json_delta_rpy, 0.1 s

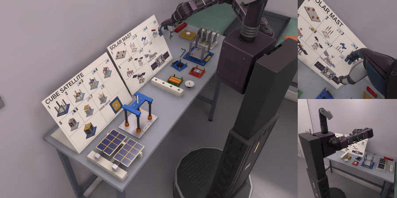R 537 -30 237, 2 0 -100, 97 26 2, 46, tips 13 10 105, 20 69 105, 5 69 105, -8 33 56, -18 33 50. Base. Camera -403 935 1099, 52 -47 -71, -67 -75 0

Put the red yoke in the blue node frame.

{"base": {"forward": 14.3, "left": -25.4, "turn_left": 0.0}}
